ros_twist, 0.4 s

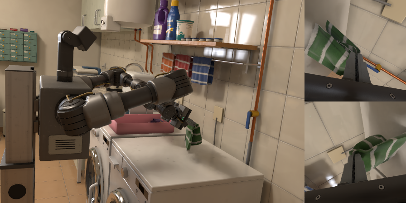R 683 49 1009, 86 27 -42, -44 -1 -90, 2. L 683 130 1009, 85 -34 -41, 44 1 90, 3. Base. Camera -50 -1242 1375, 36 92 -18, 93 -35 8

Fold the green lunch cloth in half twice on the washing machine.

right_twist: {linear: {x: 0.008, y: -0.002, z: -0.004}, angular: {x: 0.00, y: -0.12, z: 0.00}}
right_gripper: {position: 0.000}
left_twist: {linear: {x: 0.007, y: 0.003, z: -0.005}, angular: {x: 0.01, y: -0.11, z: 0.02}}
left_gripper: {position: 0.000}
cmd_vel: {linear: {x: 0.000, y: 0.000}, angular: {z: 0.000}}
